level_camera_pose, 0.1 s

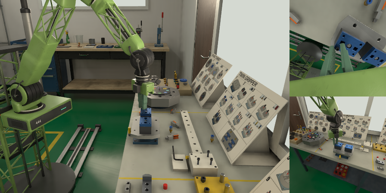R -10 426 969, 0 100 0, 64 0 -77, 16. Camera 535, 0 35 94, 100 0 0
R498607492500600500564500423016

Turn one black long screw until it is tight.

R498607492500600500586500448016
